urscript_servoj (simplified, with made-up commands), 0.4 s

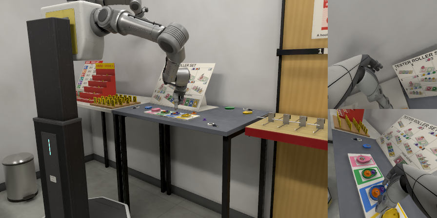R joints -19 75 -27 122 48 -25 15, 379 -419 897, -6 11 -99, 89 45 0, 19, tips 16 26 122, 17 75 123, 7 47 80, -11 44 71. L joints 114 37 -89 78 -95 72 -112, 675 -41 1347, 0 0 -100, -100 0 0, 104, tips 9 10 133, 25 -112 135, 7 -113 135, -11 -113 131. Torso joints 892. Base. Camera -953 -1142 1196, 84 51 -19, 51 -86 -3
right: servoj([-0.3299, 1.3091, -0.4743, 2.1261, 0.8387, -0.4296, 0.2538])
right: rq_move(209)
right: set_thumb([0.016, 0.026, 0.122])
right: set_index([0.017, 0.075, 0.123])
right: set_middle([0.007, 0.047, 0.080])
right: set_ring([-0.011, 0.044, 0.071])
left: servoj([1.9944, 0.6435, -1.5568, 1.3559, -1.6537, 1.2536, -1.9615])
left: rq_move(0)
left: set_thumb([0.009, 0.010, 0.133])
left: set_index([0.025, -0.112, 0.135])
left: set_middle([0.007, -0.113, 0.135])
left: set_ring([-0.011, -0.113, 0.131])
set_torso([0.892])
set_base([0.000, 0.000, 0.0000])

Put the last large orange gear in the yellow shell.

right: servoj([-0.3298, 1.3263, -0.4721, 2.1286, 0.8540, -0.4221, 0.2528])
right: set_thumb([0.015, 0.026, 0.122])
set_base([0.000, 0.000, 0.0001])
